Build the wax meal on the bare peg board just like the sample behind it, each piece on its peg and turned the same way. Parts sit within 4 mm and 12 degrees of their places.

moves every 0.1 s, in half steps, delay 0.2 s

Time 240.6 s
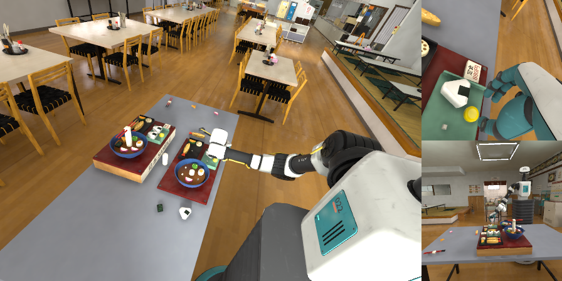C540 R544687449499600501548500588029t515525625i524569626m507569625r490540566l479539559e602634384

B497480505
B497477505
B497474505
B496470506
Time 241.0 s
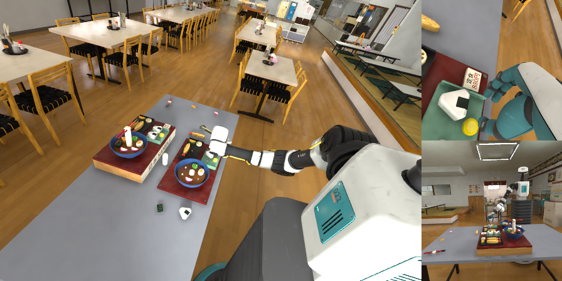C540 R545687456499600501547500588029t515525625i524569626m507569625r490540566l479539559e604634393

B495468507
B495465508
B495463508
B495460508
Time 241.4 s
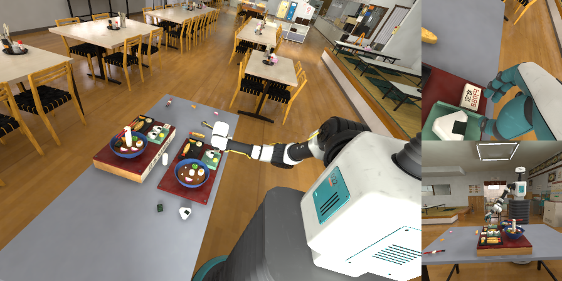C540 R546687467499600500545500589029t515525625i524569626m507569625r490540566l479539559e606634405

B495458509
B494457510
B494455510
B494453510
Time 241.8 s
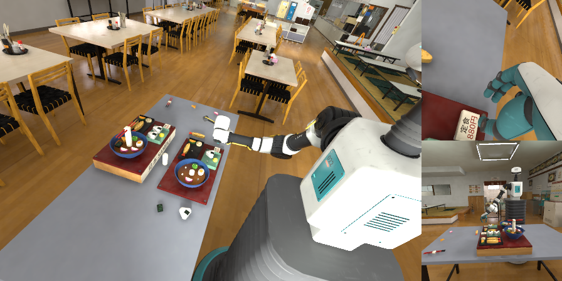C540 R548687479499600501544500590029t515525625i524569626m507569625r490540566l479539559e609634418

B494452510
B493451510
B493450511
B493449511
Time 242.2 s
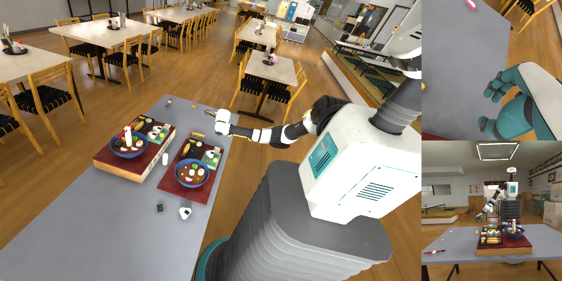C540 R549687496499600500541500591029t515525625i524569626m507569625r490540566l479539559e612634436

B494448511
B494449511
B493450511
B493449511
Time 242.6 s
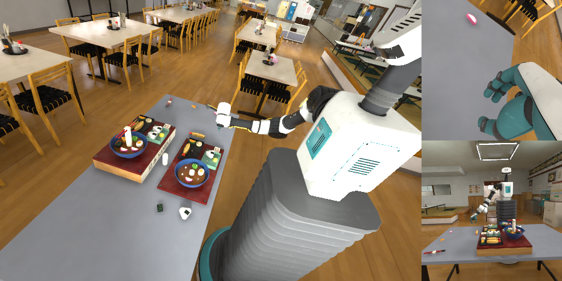C540 R550687515499600501538500592029t515525625i524569626m507569625r490540566l479539559e615634456

B494451511
B494451510
B493452510
B494454510
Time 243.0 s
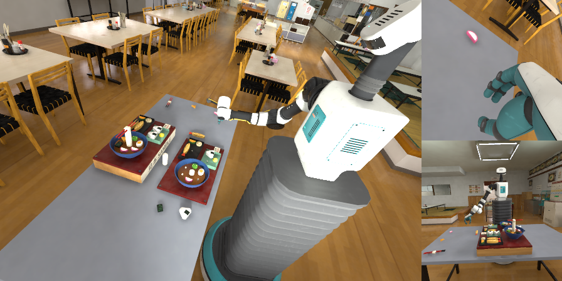C540 R550687535499600500535500594029t515525625i524569626m507569625r490540566l479539559e617634482

B494456510
B494457509
B494459509
B495460509
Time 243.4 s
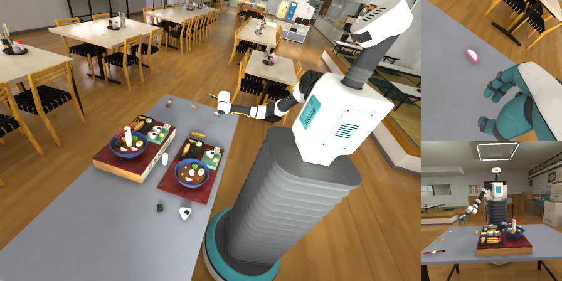C540 R550687552499600500532500595029t515525625i524569626m507569625r490540566l479539559e618634500

B496464508
B496466507
B496469506
B496471506
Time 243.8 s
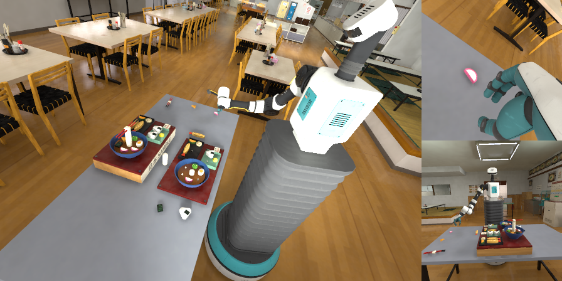C540 R549687566499600500530500595029t515525625i524569626m507569625r490540566l479539559e619634515

B496475506
B497478505
B497481504
B498484503
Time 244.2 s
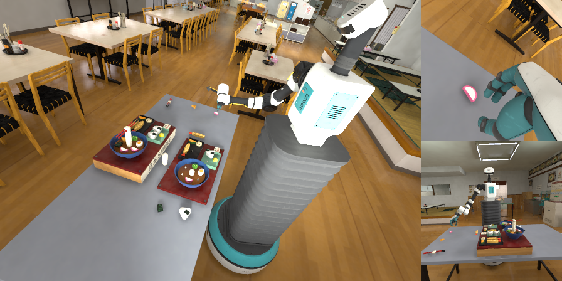C540 R549687576499600500528500596029t515525625i524569626m507569625r490540566l479539559e619634526

B498488503
B499491502
B499494501
hold
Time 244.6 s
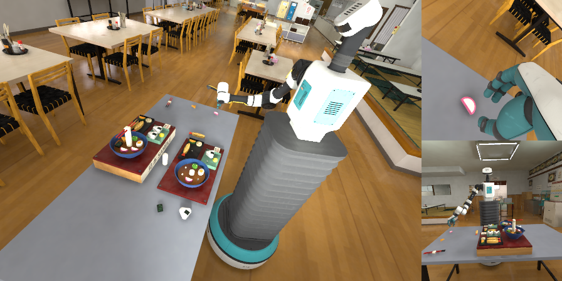C540 R548687581499600500527500596029t515525625i524569626m507569625r490540566l479539559e619634531

hold
hold
R500502500500508500500
R500512504500518500500
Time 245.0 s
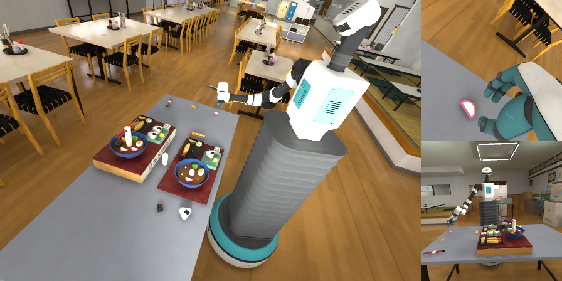C540 R548687582499600500527500596029t515525625i524569626m507569625r490540566l479539559e619634532

R500524508500532500500
R499534512500542498500
R499544514500548498500
R499552512500548500500
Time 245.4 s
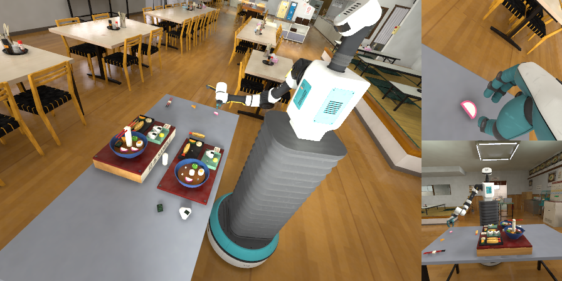C540 R548691583499600500542500591029t515525625i524569626m507569625r490540566l479539559e611635528

R500554508500538500500
R502548502500522500500
R502534500
R502520498t500506500i500494500m500495500
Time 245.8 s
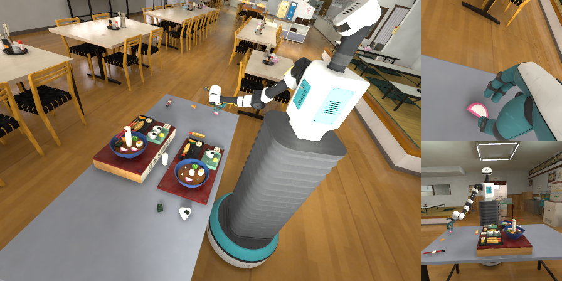C540 R548702586500600500566500575029t515525625i524569626m507569625r490540566l479539559e597633523

R502506498
Ri500494500m500495500
Rt500505500i500493500m500495500
Rt500505500i500494500m500495500
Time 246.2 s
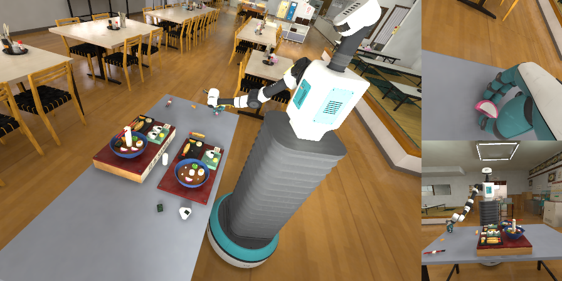C540 R548706586500600500567500574020t515529625i524564626m507564625r490540566l479539559e594632522

Rt500503500i500493500m500495500
Rt500505499i499497499m500498499
Rt501512496i498495497m499496497r500500498l500500499
Rt502519493i498493496m499494496r500500497l500500497
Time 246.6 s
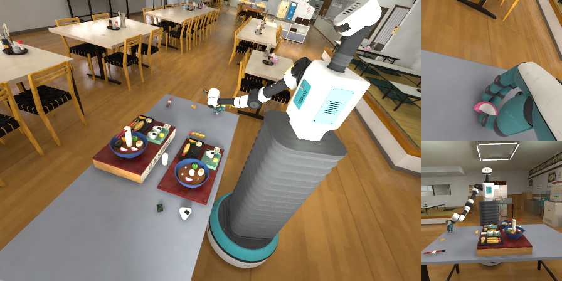C540 R548706586500600500567500574015t515530625i524560626m507561626r490540566l479539559e595632522

Rt502520493i498491497m499493497
R502490496t502518494r500500497
R500476494500498500500m500492497r500500497l501500498
R493462486500486500500l501501498
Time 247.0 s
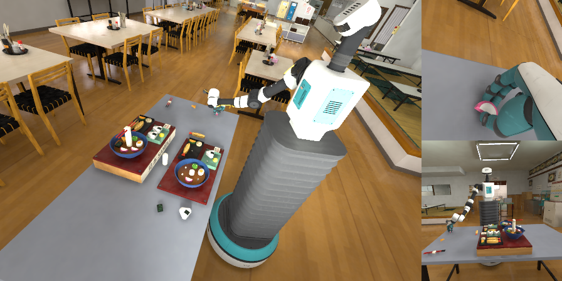C540 R548706586500600500567500574013t515532624i524560625m506561625r490540564l479539557e595632522

R484454467500472500500i499489496r500500497l500501498
R473452446500454500500r500500497l500500498
R464454428500440500500
R458458420500430500500i498491497r500501497l500501498
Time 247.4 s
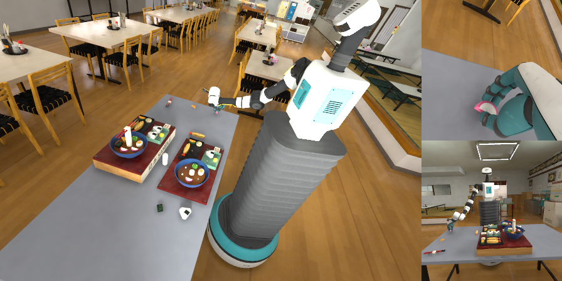C540 R546699582500600500557500582013t515532624i524560626m506561625r490540560l479540554e603636523

R454464415500426500500
R454468417500426500500
R454472415500426500500
R456474420500428500500r499501499l500501499
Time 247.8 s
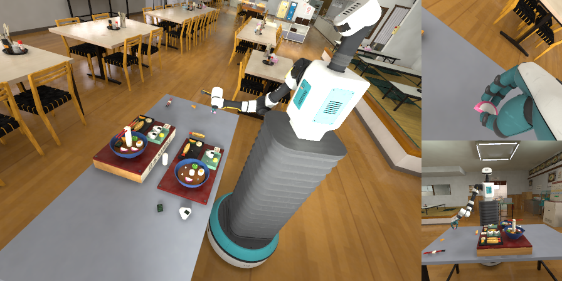C540 R537692566500600500513500599013t515532624i524559626m506561625r491541557l479541552e613642517

R458478422498430500500
R460480428498436500500
R467486440498446500500
R474488453500458502500
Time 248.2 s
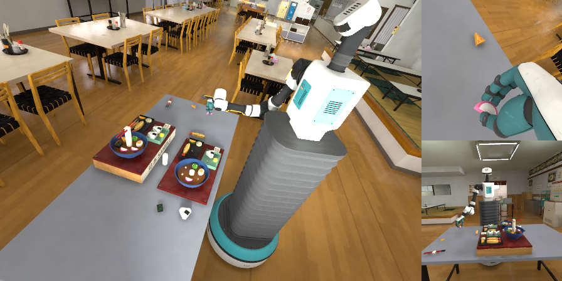C540 R528687551501600500464500593013t515532624i524559626m506561625r490542556l478542551e616645511

R482490463500468502500
R489492475500480500500
hold
hold
